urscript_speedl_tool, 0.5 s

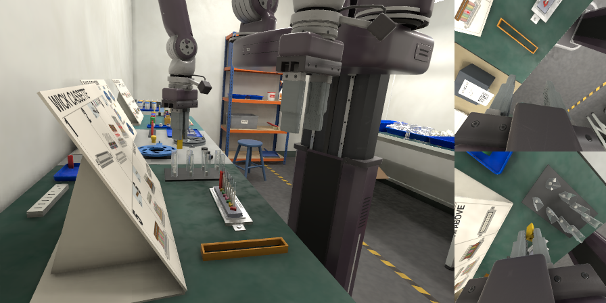R -121 143 731, 0 100 0, 47 0 88, 13. L 119 52 415, 0 100 0, 76 0 65, 50. Base. Camera 284, 2 24 97, 100 -6 0

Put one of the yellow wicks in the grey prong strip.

speedl(in_tool([-0.109, -0.013, -0.002, 0.01, 0.00, 0.67]), a=5) # right
rq_move(228) # right
speedl(in_tool([-0.001, 0.000, 0.000, 0.00, 0.00, 0.00]), a=5) # left
rq_move(119) # left
set_base([0.000, 0.000, 0.000])
